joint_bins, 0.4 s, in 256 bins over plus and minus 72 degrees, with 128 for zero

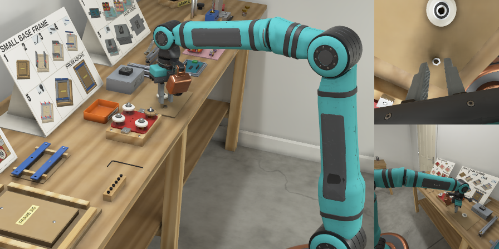R joints 12 7 98 0 75 -153, 711 -140 39, 0 0 -100, -63 -78 0, 24. Camera -22 1576 944, 31 -82 -47, -92 -39 7

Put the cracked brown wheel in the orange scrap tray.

120 125 123 128 136 136 121
